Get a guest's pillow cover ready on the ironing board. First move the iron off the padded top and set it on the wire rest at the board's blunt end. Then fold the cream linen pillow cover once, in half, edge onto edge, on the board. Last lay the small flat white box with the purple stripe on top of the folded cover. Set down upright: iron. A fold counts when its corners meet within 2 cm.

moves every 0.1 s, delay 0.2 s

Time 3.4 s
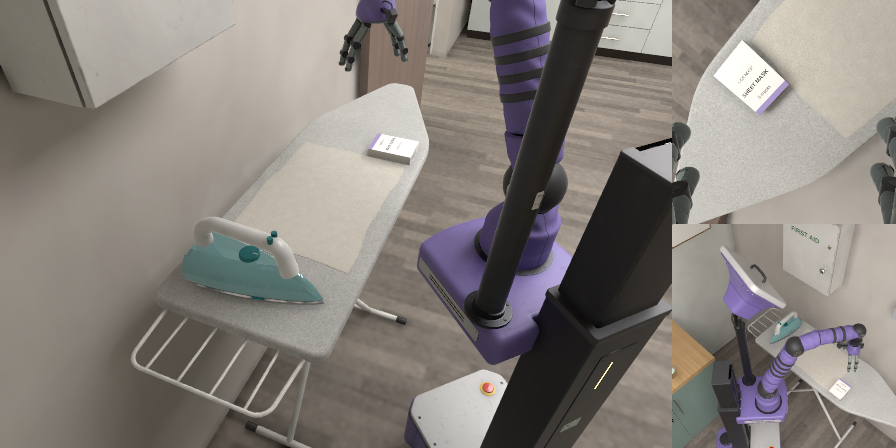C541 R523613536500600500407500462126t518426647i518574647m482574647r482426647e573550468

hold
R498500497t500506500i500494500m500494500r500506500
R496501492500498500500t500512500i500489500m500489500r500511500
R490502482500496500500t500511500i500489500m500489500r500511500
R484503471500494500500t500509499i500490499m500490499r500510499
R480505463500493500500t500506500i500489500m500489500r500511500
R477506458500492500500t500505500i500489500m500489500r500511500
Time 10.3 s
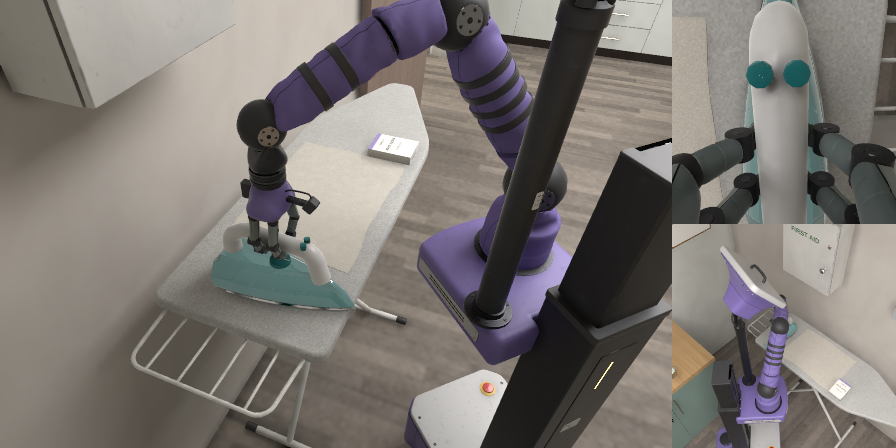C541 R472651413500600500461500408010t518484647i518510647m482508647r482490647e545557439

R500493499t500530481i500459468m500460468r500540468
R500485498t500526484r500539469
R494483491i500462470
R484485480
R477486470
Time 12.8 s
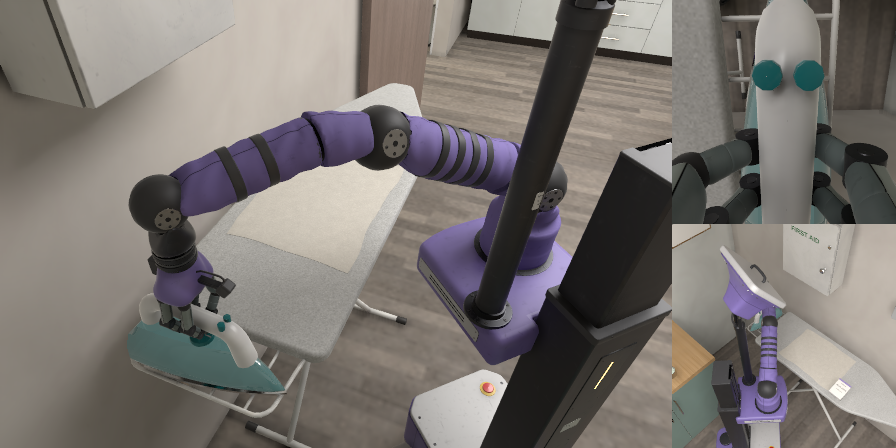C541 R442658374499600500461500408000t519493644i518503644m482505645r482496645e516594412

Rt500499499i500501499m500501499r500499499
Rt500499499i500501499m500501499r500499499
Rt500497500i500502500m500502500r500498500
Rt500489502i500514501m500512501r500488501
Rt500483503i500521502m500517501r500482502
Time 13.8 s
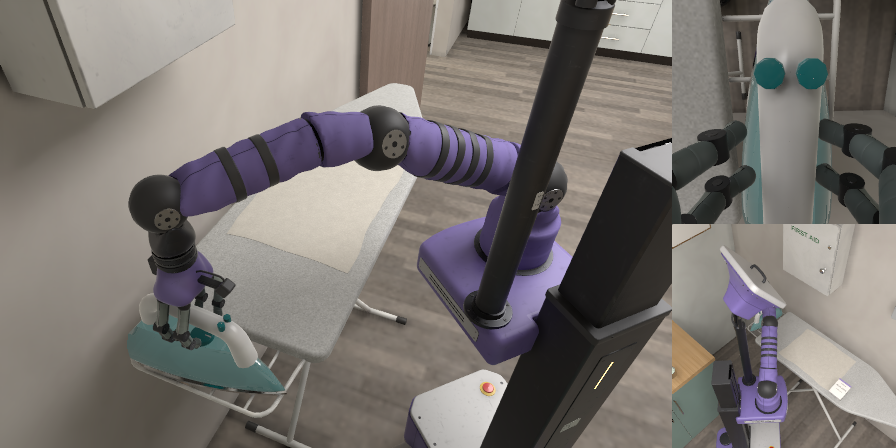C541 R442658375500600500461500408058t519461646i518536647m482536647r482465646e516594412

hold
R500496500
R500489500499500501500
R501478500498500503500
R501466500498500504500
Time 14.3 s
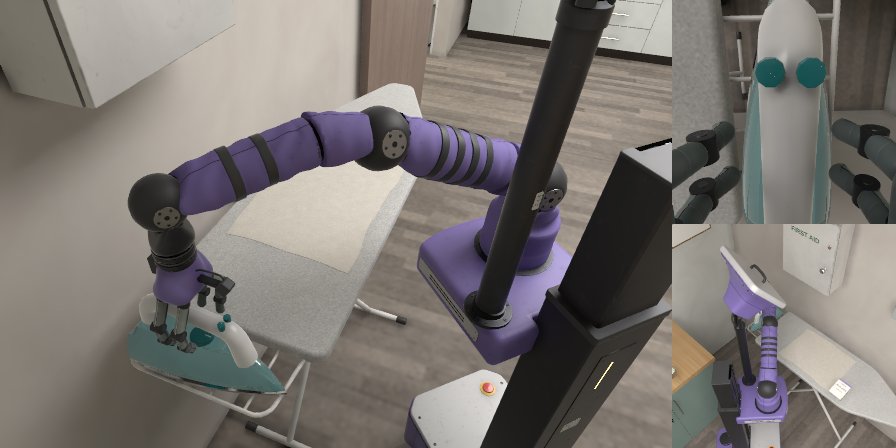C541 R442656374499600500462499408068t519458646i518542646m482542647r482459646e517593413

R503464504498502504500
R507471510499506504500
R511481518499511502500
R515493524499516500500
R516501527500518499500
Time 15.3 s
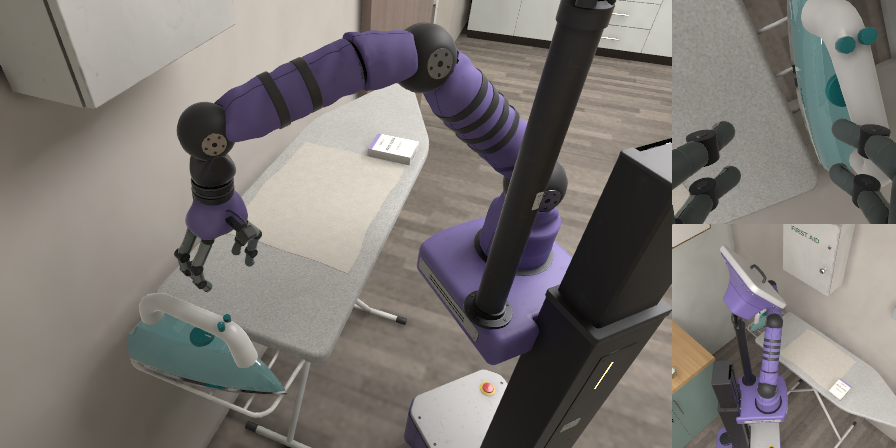C541 R454642394493600499425494434068t519458646i518542646m482542647r482459646e534566427

R517502528500519499500
R517501528500518499500
R517502528499518499500
R517502528499518498500
R517502528500519498500
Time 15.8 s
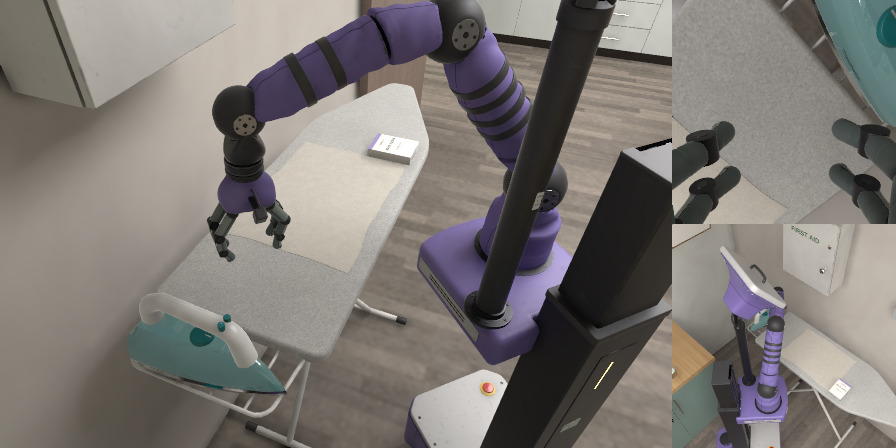C541 R464643410495600500406495465068t519458646i518542646m482542647r482459646e544558433

R517502527500519499500
R517502528500518499500
R517502528500518499500
R516503528500518499500
R516503528499518498500
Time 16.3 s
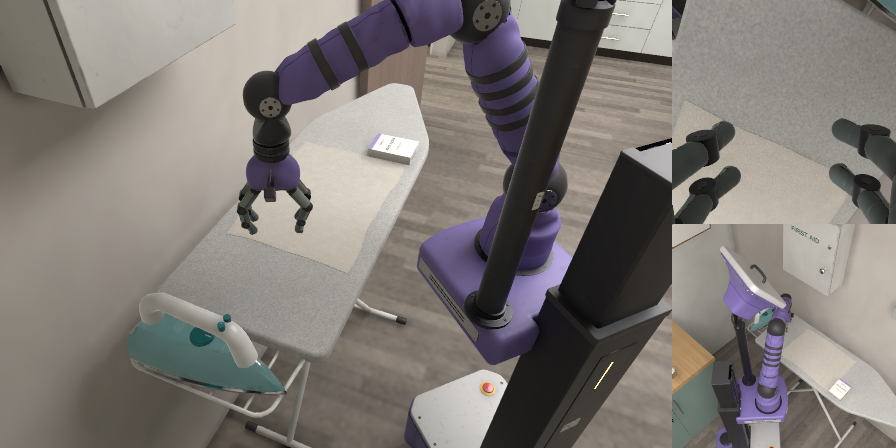C541 R474645426497600501400497501068t519458646i518542646m482542647r482459646e552553437

R517503528499519498500
R517504528500519499500
R517505527500518499500
R517505528500518499500
R517505528500518500500
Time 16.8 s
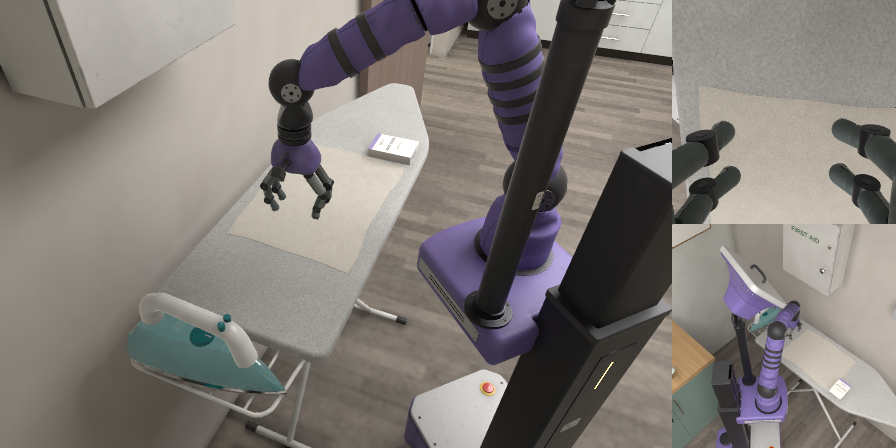C541 R483647441500600500407500536068t519458646i518542646m482542647r482459646e559550441

R517506528500519500500
R517506528500519499500
R517507528500518499500
R517507528500518500500
R517507528501519500500
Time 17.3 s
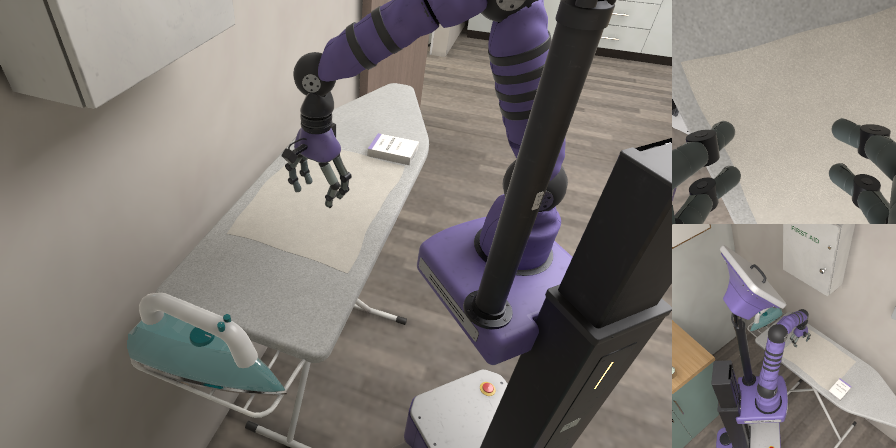C541 R493651457500600499426501567068t519458646i518542646m482542647r482459646e564548443

R517508528501519500500
R517508528500518500500
R517508528500518500500
R517508528500519500500
R517508528500518500500
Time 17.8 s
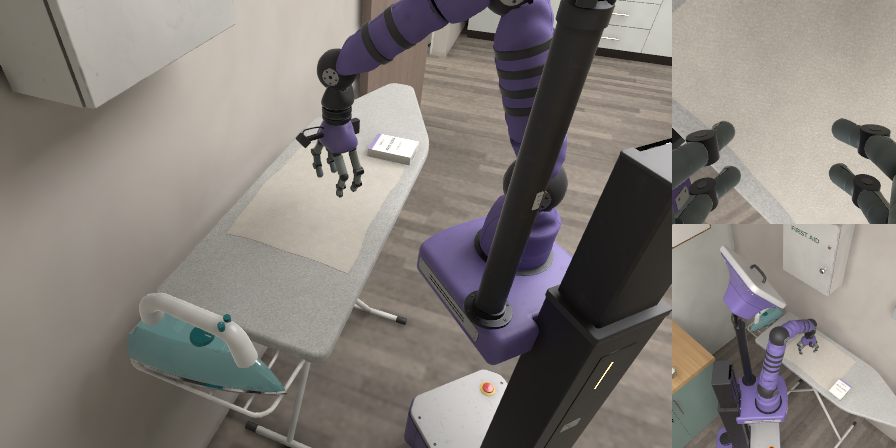C541 R503655473500600500455500589068t519458646i518542646m482542647r482459646e567547447

R518508529500518500500
R517508528501519500500
R517508527501519499500e496502504
R517508528500518500500e495502505
R516508528500518500500
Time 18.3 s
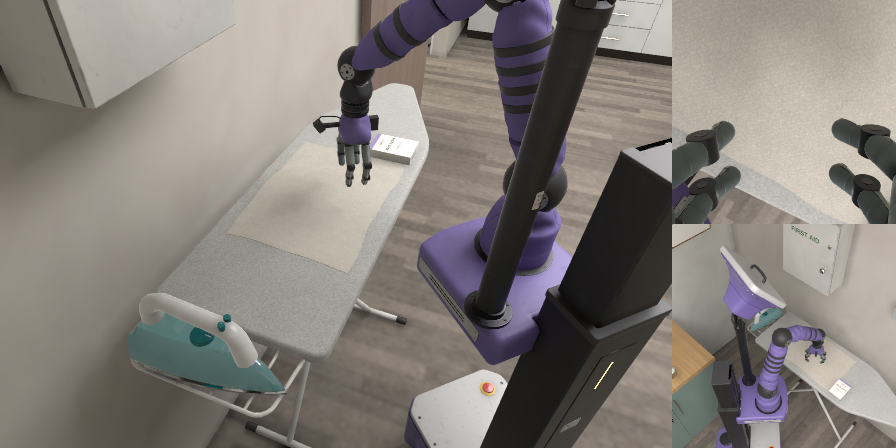C541 R512660488500600500490500599068t519458646i518542646m482542647r482459646e567547450

R517507528500519500500
R517508528500519500500
R517508527501517500500
R515507525501516500500
R511505518500513500500
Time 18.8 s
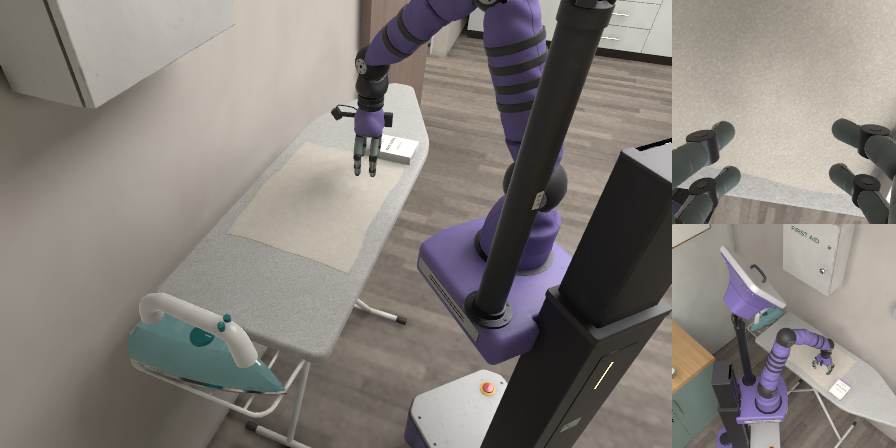C541 R522664504500600500525500597068t519458646i518542646m482542647r482459646e564549455

R508503513500508500500
R504501506500504500500
R501500502
hold
R501500500
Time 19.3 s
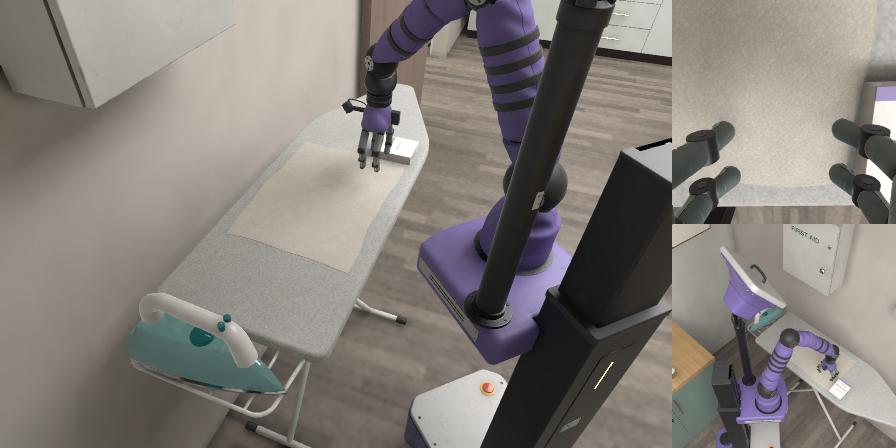C541 R525666510500600500538501592068t519458646i518542646m482542647r482459646e563550458

hold
hold
R501504501
R503510502
R505516504
R507518507
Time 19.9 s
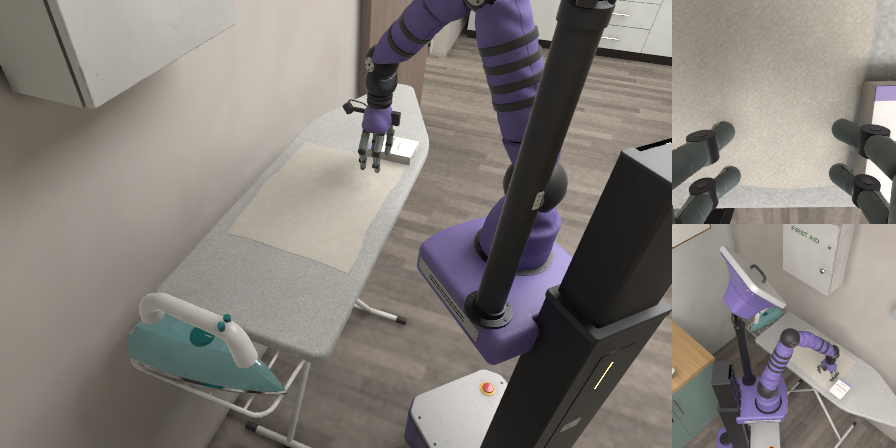C541 R526668511500600500538500592068t519458646i518542646m482542647r482459646e562551459

R507513510
R506505512
R506501512
R505500511
R504500509
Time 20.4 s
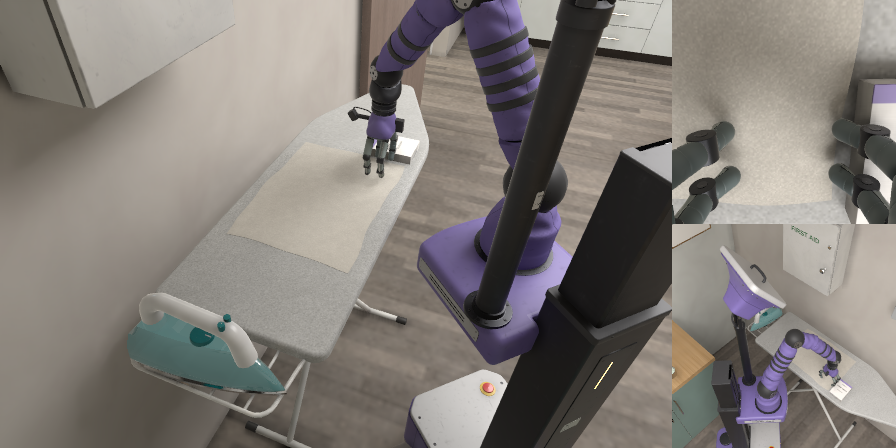C541 R530674516500600500538500592068t519458646i518542646m482541647r482459646e559553464

R503500507m500501500
R502500504
R501500502
hold
Rm500502500
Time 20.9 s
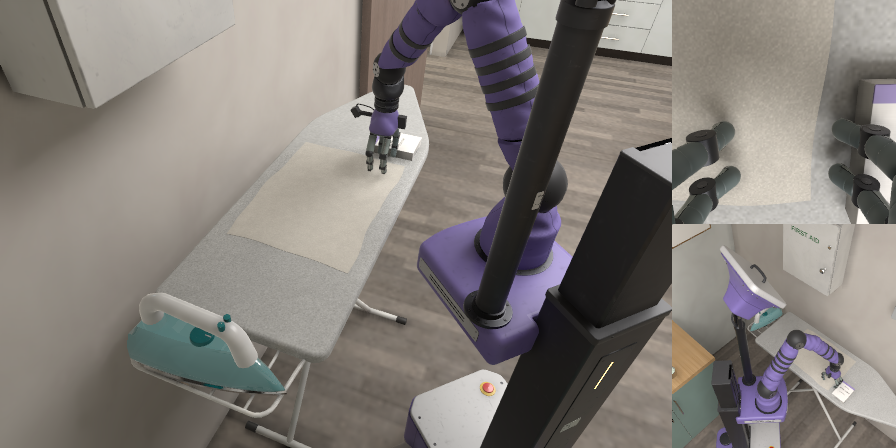C541 R531674519500600500538500592068t519458646i518542646m482541647r482459646e559554466

hold
R499499498
R497499495
R494499489
R489499483m500499500
R488500481
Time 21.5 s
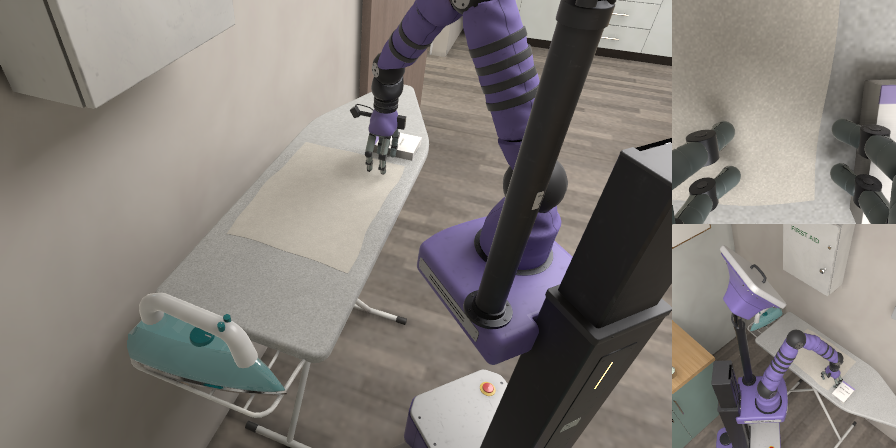C541 R530674517500600500538500592068t519458646i518542646m482543647r482459646e559554465

R491503484
R495505490
R498507496
R500507499
hold
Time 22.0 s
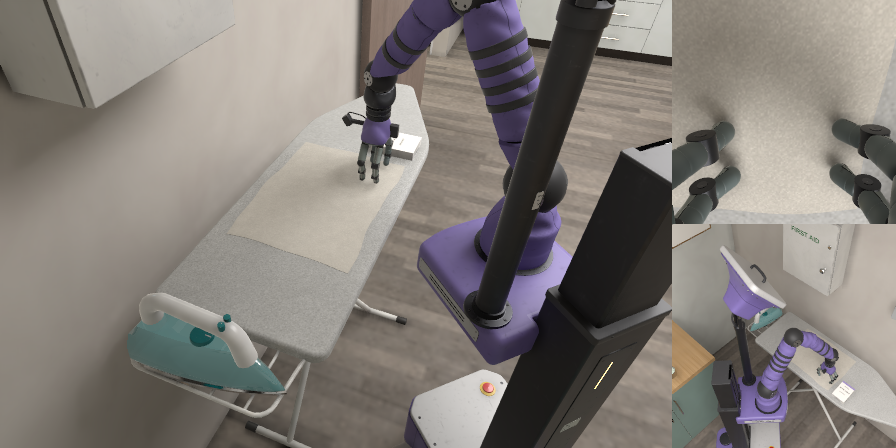C541 R526676510500600500538500592068t519458646i518542646m482542647r482459646e558553462

R500503500
hold
Ri500501501
R502503498500501500500
R506503495500503500500m500500501
R511504492499505500500r500499501
R515504489499506500500
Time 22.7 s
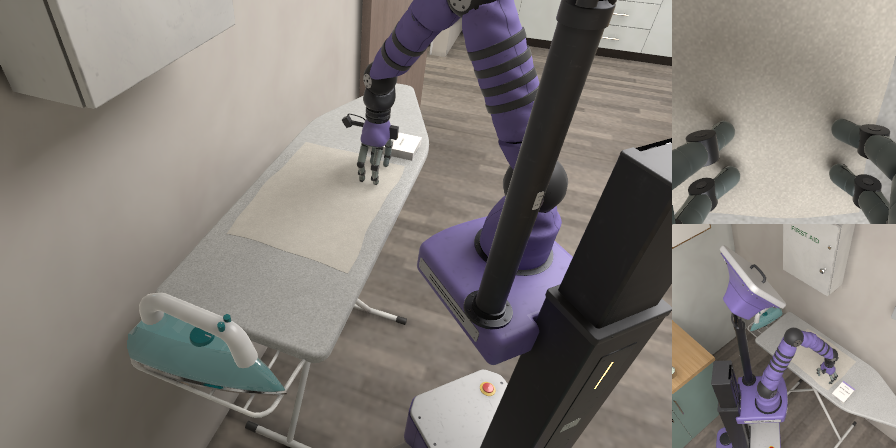C541 R526676510500600501539499592068t519458646i518542647m482542646r482459646e558553461

R517504487499506500500
R517504486499507500500r500498501
R516504486499507499500r500497501
R514504488499506499500
R511504491m500498500
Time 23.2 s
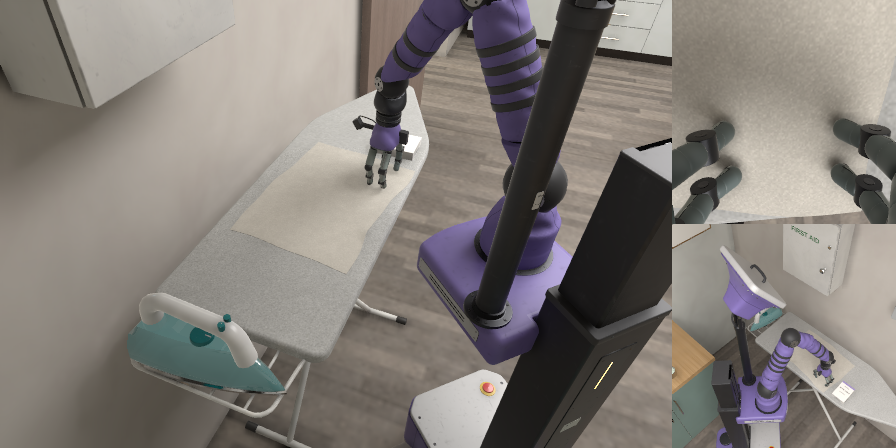C541 R533676505499600501550499587068t519458646i518543647m482543647r482460646e563550458

R507504494499501500500i500499500r500496501
R504504497499501500500
hold
R502504497
R502501497t500505500i500495500m500495500r500504500
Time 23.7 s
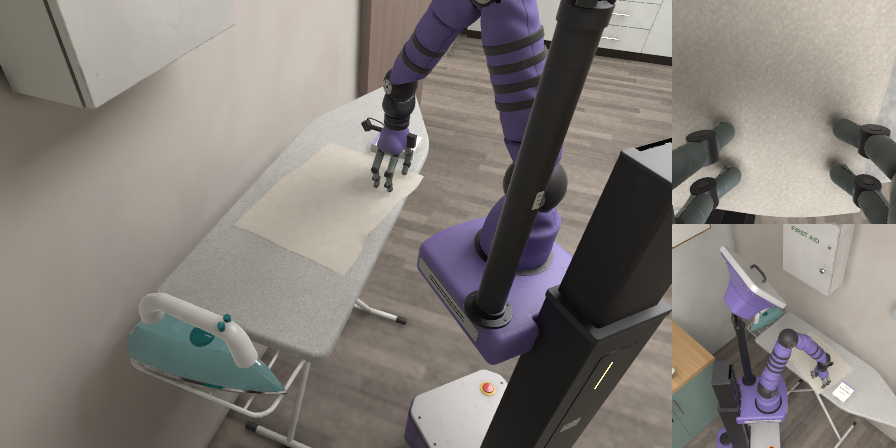C541 R536676502499600500553500585068t519458646i518542647m482542646r482459647e565549457

R502496497t500511500i500489500m500489500r500510500
R502488499t500512500i500488500m500488500r500512500
R504479501499500500500t500503500i500496500m500496500r500504500
R509479504496500502500t500514497i500480495m500480495r500520495
R516487506491500506500t500503500i500496500m500496500r500504500
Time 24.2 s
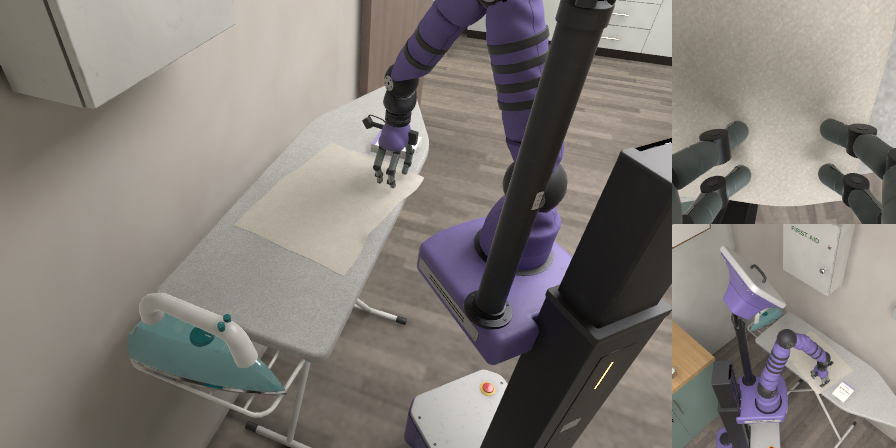C541 R537671502500600499553501585047t519469647i518532647m482532647r482468647e569548454

R521494508487500508500t500511497i500484496m500485496r500516496
R524496509485500509500t500496501i500506502m500506502r500494502
R525497510485500509500
R526497510485500509500
R526497509485500509500t500498501
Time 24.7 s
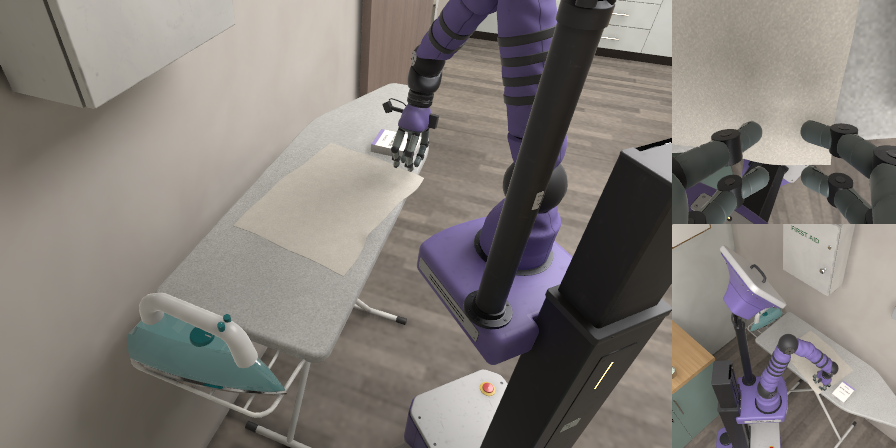C541 R548666505485596476551528581035t519474646i518525646m482525646r482476646e574548463

R526497509485500509500i500501500
R525499509485500509500
R523502509485500509500
R519505508485500509500
R512509507485500509500e498527541
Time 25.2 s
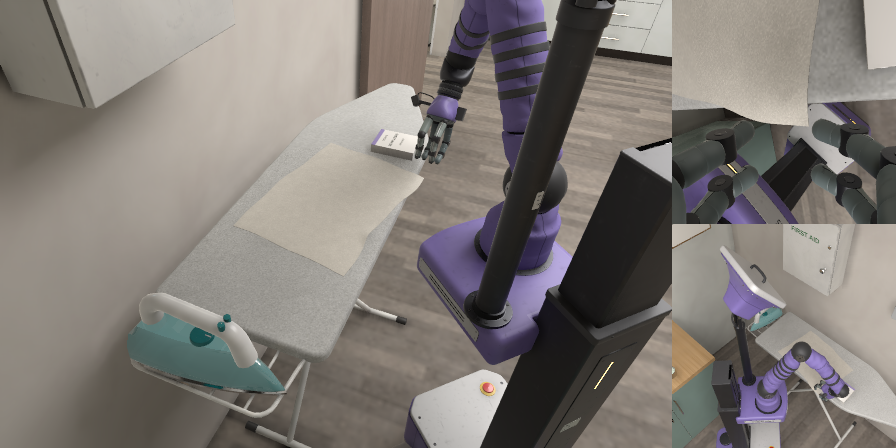C541 R562665510469581451543558569040t519472647i518528647m482528646r482472647e575555482

R507512506486500509500
R504513505487500508500
R503512503490500506500
R502508502493500504500
R501504501496500502500
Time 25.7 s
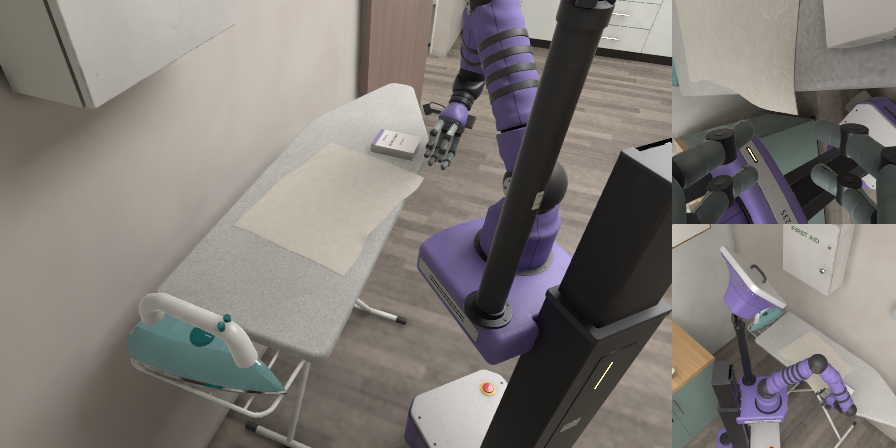C541 R566670512458561433532580551040t519472647i518528647m482528646r482472647e576570502

R500502501499500501500
hold
hold
R498502496
R495506493
R492509491
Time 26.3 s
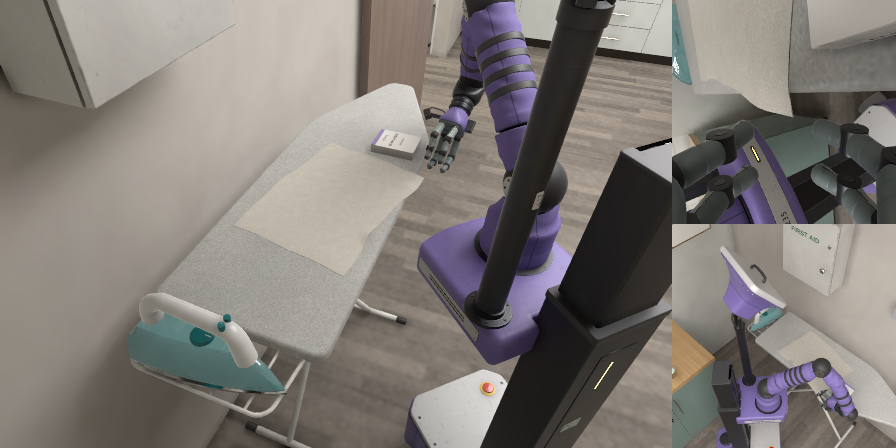C541 R565672512456557431531582548040t519472647i518528647m482528646r482472647e576573504

R491510489
R491510488
R491510489
R492509490
R494506492
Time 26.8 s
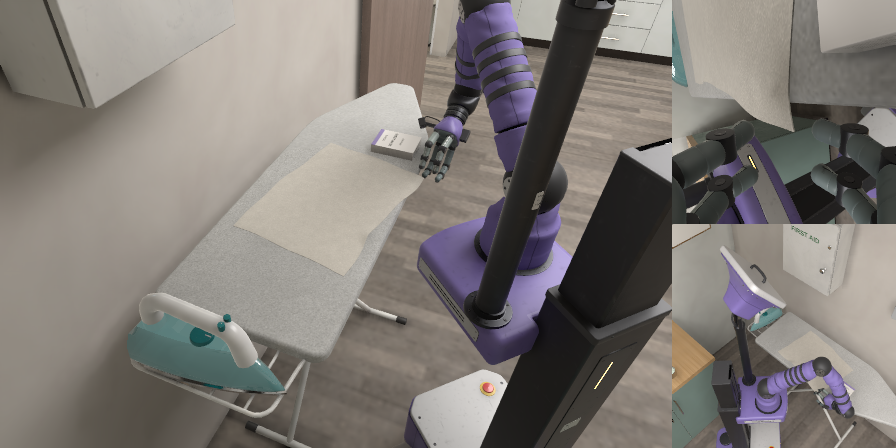C541 R561677507456557431530582548040t519472647i518528647m482528646r482472647e574573504

R497503496
hold
hold
Rt500503500i500497500m500497500r500503500
Rt500505500i500495500m500495500r500506500
Rt500505500i500495500
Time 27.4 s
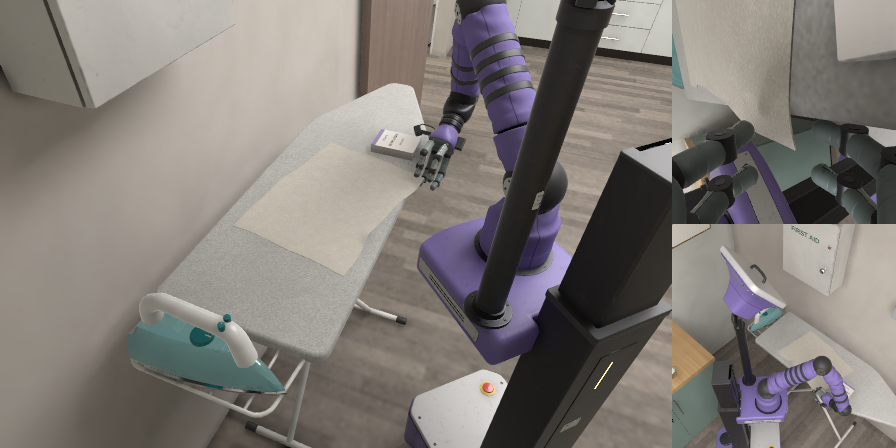C541 R559679504456557431531582548039t519473647i518527647m482528646r482473647e573574504

Rt500505500i500495500m500495500r500506500
Rt500505500i500495500m500495500r500506500
Rt500505500i500495500m500495500r500506500
Rt500505500i500495500m500495500r500506500
Rt500505500i500495500m500495500r500506500
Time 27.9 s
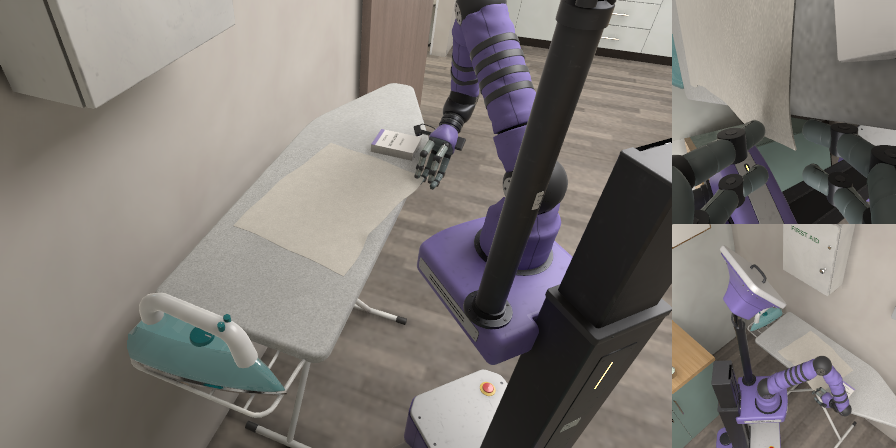C541 R559679504456557431531582549022t519481647i518520647m482520646r482482647e573574504

Rt500505500i500495500m500495500r500506500
Rt500505500i500495500m500495500r500506500
Rt500505500i500495500m500495500r500506500
Rt500505500i500495500m500495500r500506500
Rt500505500i500495500m500495500r500506500
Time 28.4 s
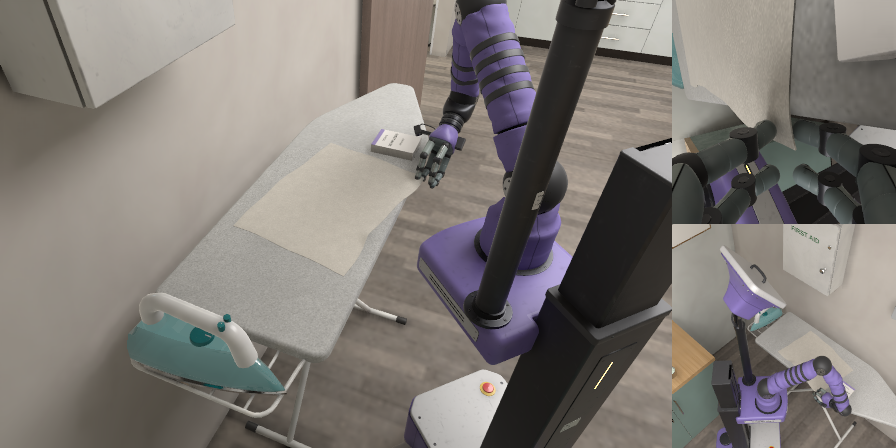C541 R559679504456557431531582549007t519489647i518512647m482513647r482490647e573574504

Rt500505500i500495500m500495500r500506500
Rt500505500i500495500m500495500r500506500
Rt500506499i500493499m500494500r500505499
Rt500503499i500492499m500493499
Ri500496498m500492498
Rt500511495i500486493m500487493r500515493
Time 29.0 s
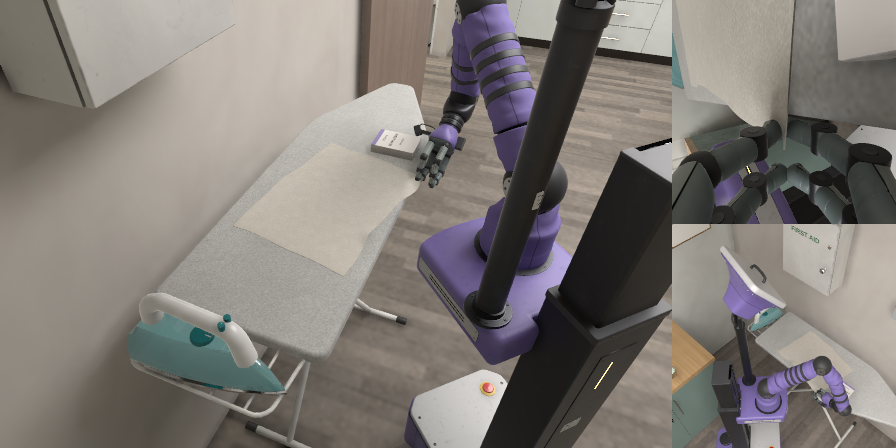C541 R559679504456557431530582549000t518493648i518508649m482508648r482495649e573574504

Rt500524487i500469481m500470481r500532480
Rt500534477i500456466m500457466r500545463
Rt500535475i500454462m500455462r500547459
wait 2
R500499500501500499500
R498494498507500496500
R495486497513500493500
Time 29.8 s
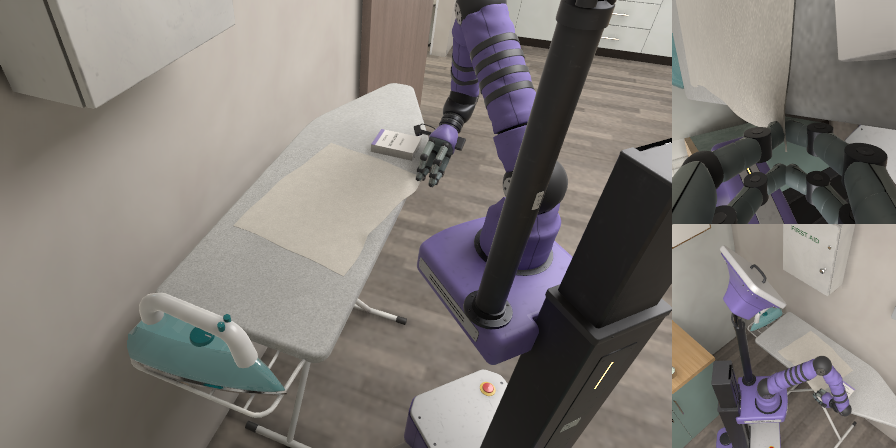C541 R559679504457558431531582549000t518496647i518506647m482506647r482497648e573573504

R489477496515500491500
R481471496515500490500
R469470497515500490500
R459474498515500490500
R453484496515499490500
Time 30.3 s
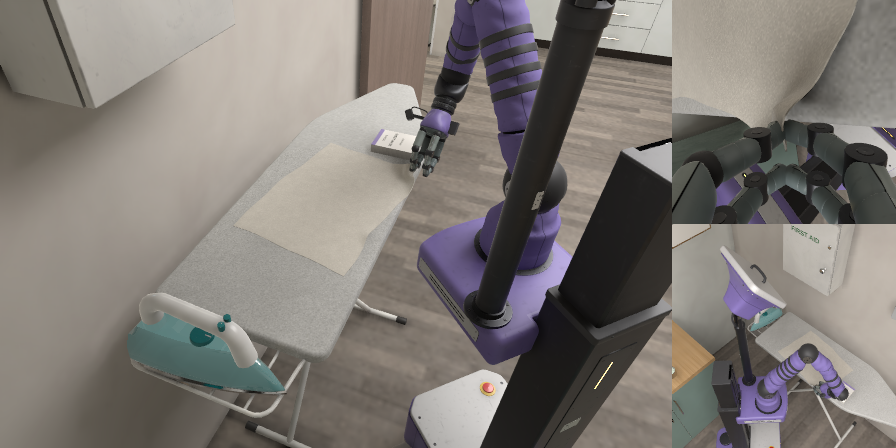C541 R550667503468581450543559568000t518496647i518506647m482506647r482497648e571555479

R450492492515500491500
R449497488516500491500
R450498485516500491500
R451498482515500491500
R453498479515500491500i500456464
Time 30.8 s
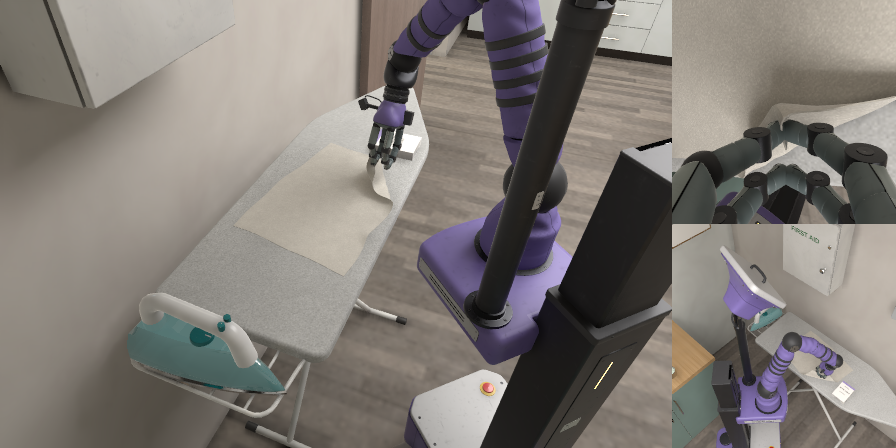C541 R523663499486596476551528582000t518496647i518506646m482506647r482497648e566550460

R455497474516501491500e478503470
R457496470516501491500
R460494466516500491500
R462493464515500491500
R467493461515500491500
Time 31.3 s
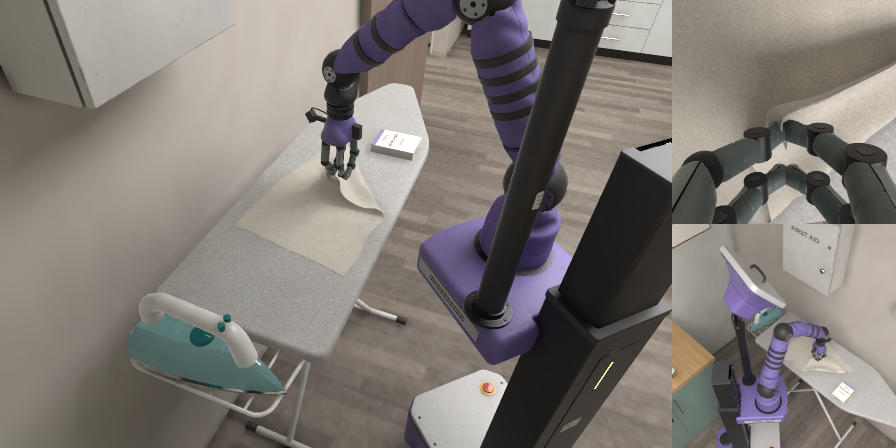C541 R498661485504600506553493585000t518496647i518506646m482506647r482497648e554552444

R473494457516500491500
R485495452516500491500
R496496449515501490500
R504497449515501490500
R510500450515500491500
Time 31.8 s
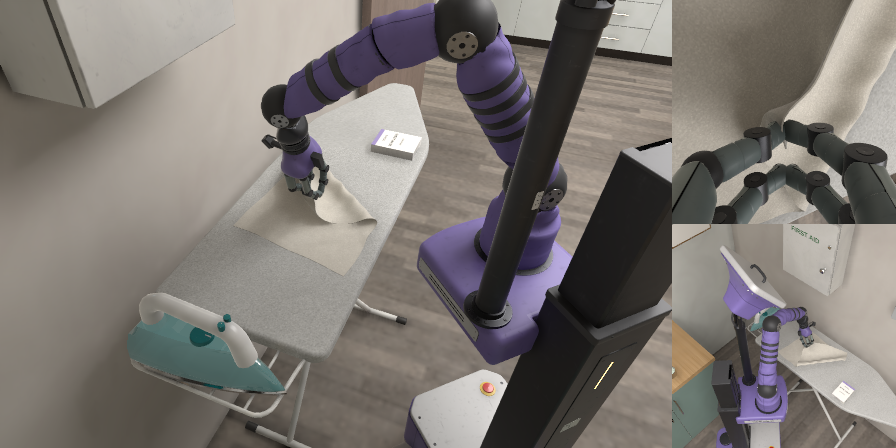C541 R487658461521592534549460578000t518496647i518506646m482506647r482497648e544559423

R517505453513500492500
R522510457510500493500
R525515461505500496500
R526518464
R522519469
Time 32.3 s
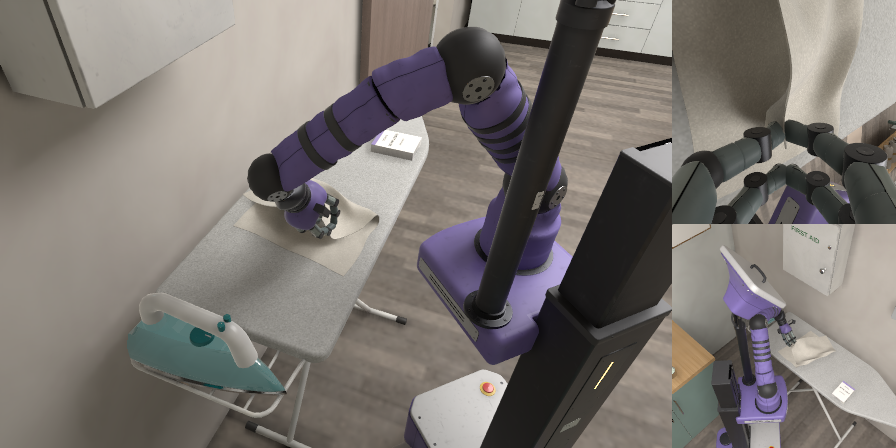C541 R497661436532579552542439567000t518496647i518506646m482506647r482497648e545564406

R516519473e500504492
R510517479e496504498
R507514486e495505498
R505511491500500500500e496504498
R503507494e496502501
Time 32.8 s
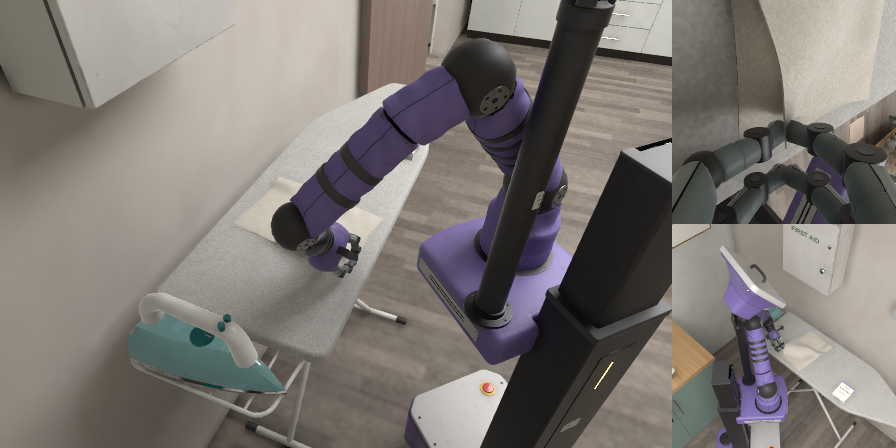C541 R505671422532579552542439567000t518496647i518506646m482506647r482497648e545566401

hold
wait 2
Rt500532476m500456464r500546460
Rt500522485i500467477m500467477r500534474
Rt500501495i500493493m500492493r500507492
Rt500485500i500513500m500513500r500485499
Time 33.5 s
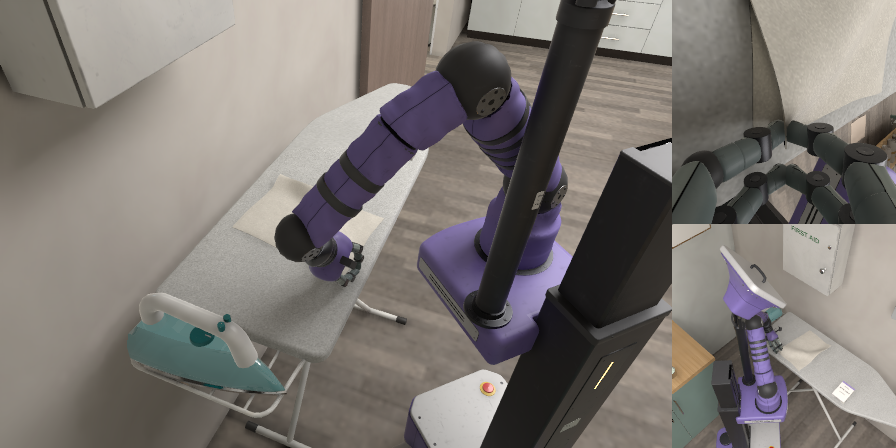C541 R506673421532579552542439567000t518496647i518506646m482506647r482497648e544566402

Rt500483501i500517501m500515501r500483500
Rt500484501i500518502m500514502
Rt500494500i500508501
Rt500501500i500501500
R500500499
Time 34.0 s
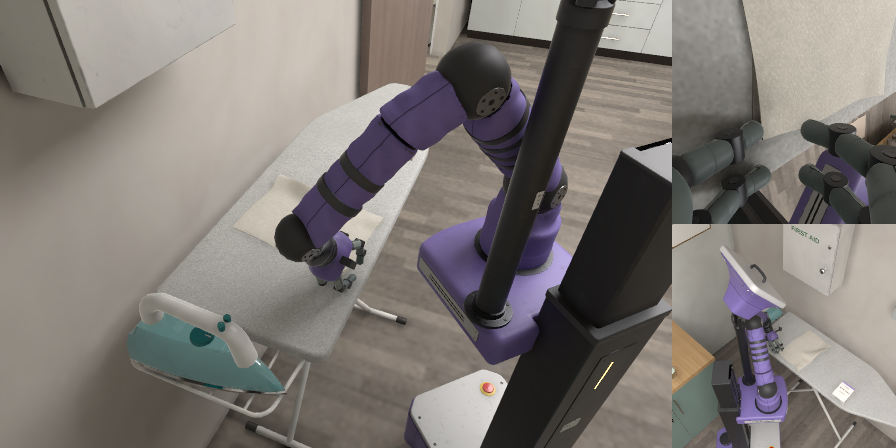C541 R506673421532579552542439567030t518476646i518523647m482520647r482480647e544566402

R497498495
R494495490
R493490488499500500500
R493484488497500501500
R494475492494500504500
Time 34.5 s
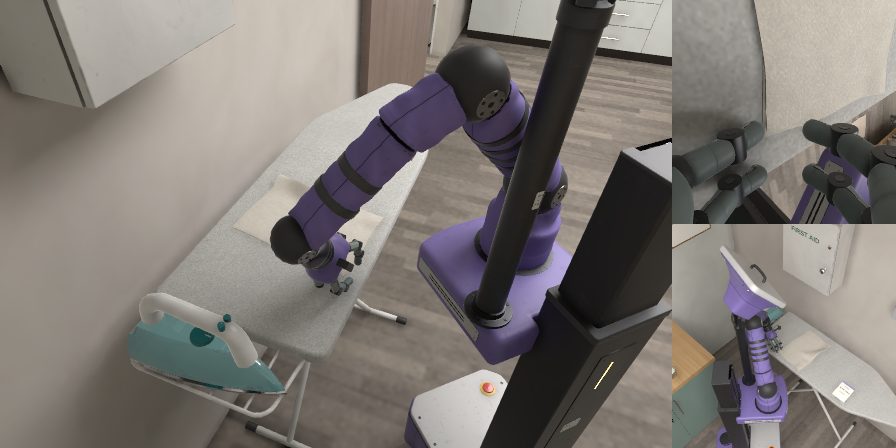C541 R503671417532579552542439567026t518479647i518521646m482521647r482479647e544567401

R495468498491500506500
R496470505488500507500e521475530
R497478510488500507500
R498486510491500506500
R499492506494500504500
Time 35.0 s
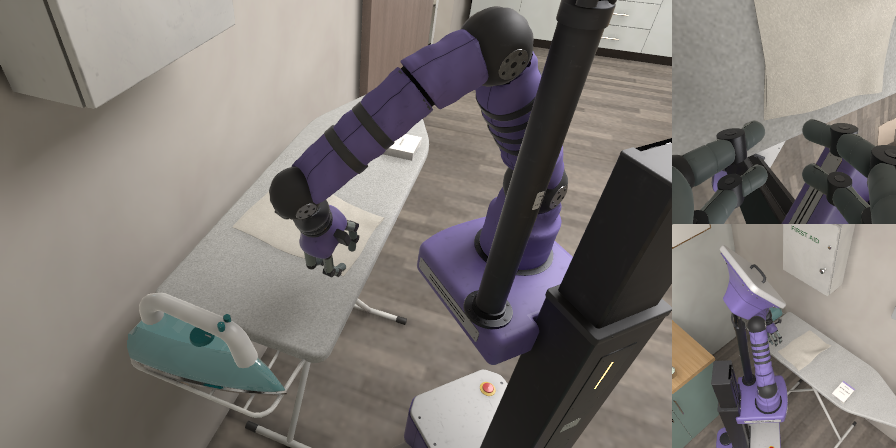C541 R500657417523590537548457577026t518479647i518521646m482521647r482479647e554556413

R499496503
hold
hold
hold
R502500506499500500500t500497500i500502500m500502500r500498500
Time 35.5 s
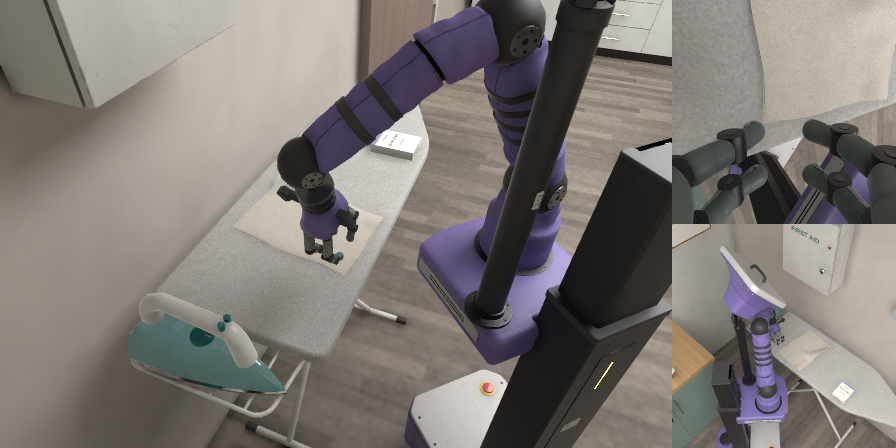C541 R500655419520593532549463579026t518479647i518521646m482521647r482479647e557553416

R505500514498500501500t500492500i500508500m500508500r500492500
R509499526496499502500t500487500i500513500m500513500r500487500
R513498537494499503500t500484500i500517500m500517500r500483500
R516498545493499504500t500483500i500518500m500518500r500482500
R517499549493498504500t500483500i500518500m500518500r500482500
R518499550493498504500t500483500i500518500m500518500r500482500
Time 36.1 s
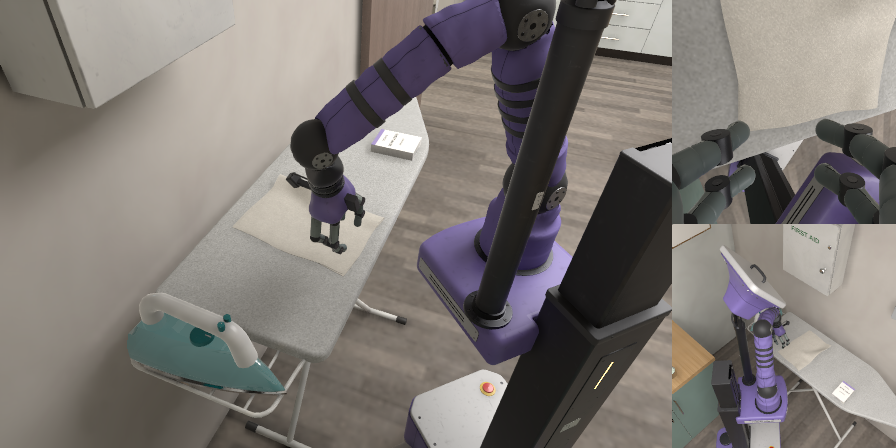C541 R504654432516596525549471582057t518463647i518536647m482536647r482464647e565548426

R518498550492498505500t500483500i500518500m500518499r500482499
R517498550492498505500t500487500i500514500m500514499r500486499
R517499550493498504500
R517499550493498504500
R518499550493498504500
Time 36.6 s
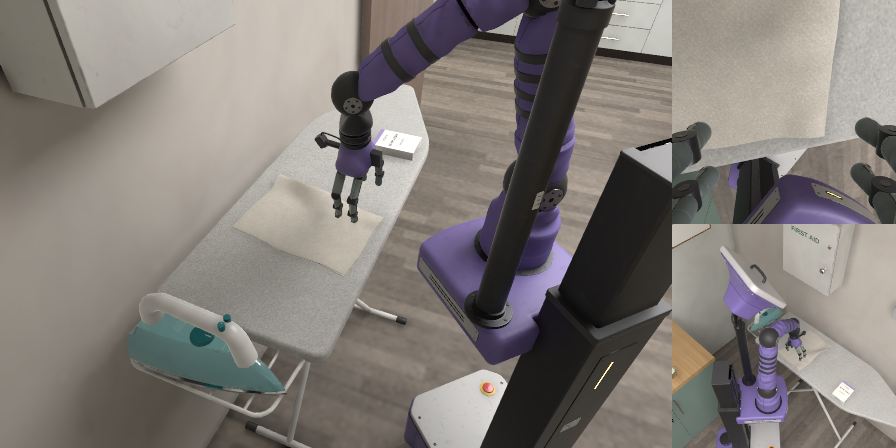C541 R514654460506599511548488587108t518438647i518562647m482562647r482438647e577544439

R518500551495498503500
R516502550496498502500
R516503549498498501500
R517504550500498500500
R517504549501498500500
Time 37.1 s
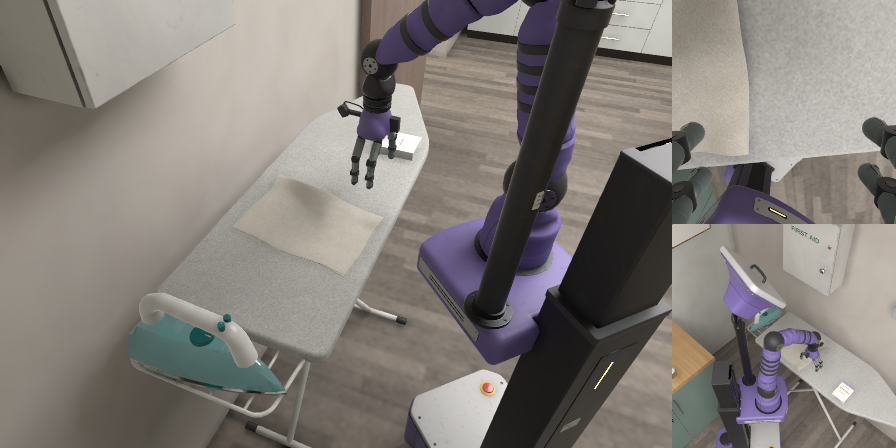C541 R524654487500600499545501589111t518436647i518564647m482564647r482436647e576544445

R517504549501498500500
R517505549
R516505549500498500500e478511522
R516505549
R516505548501498500500
